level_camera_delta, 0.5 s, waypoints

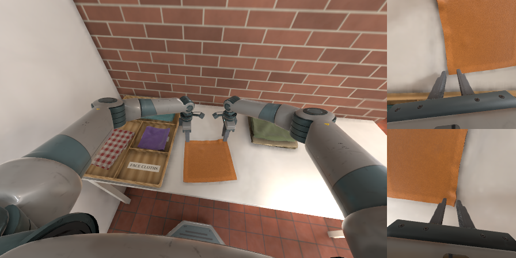R 198 725 534, 0 100 -7, -3 7 100, 32. L -38 723 529, 0 100 -7, 3 -7 -100, 34. Base. Head 8 50. Camera 1576, 0 77 64, 100 0 0

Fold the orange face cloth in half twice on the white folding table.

R502501499500499500500 L500500499500500500500 B500501500
